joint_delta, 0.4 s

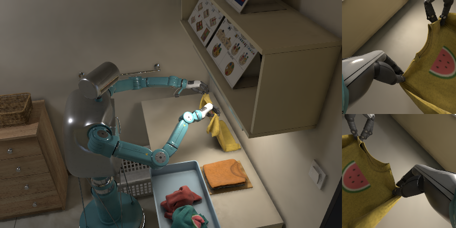R joints 72 16 -55 81 5 -40 38, 728 -23 279, 73 14 -67, 58 39 71, 0, tips 15 39 126, 18 53 126, 4 48 126. L joints 71 43 -56 87 28 -25 28, 728 215 279, 73 -12 -67, -59 38 -71, 0, tips 13 -38 125, 19 -51 126, 4 -50 126. Torso joints 279. Base. Camera 255 -1419 1378, 12 79 -60, 99 -17 -3

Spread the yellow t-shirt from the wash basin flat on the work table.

R478515499543497473504500t502523491i501484494m501493496 L477520503535499490507500t503477491i501516493m501507496 B500500500
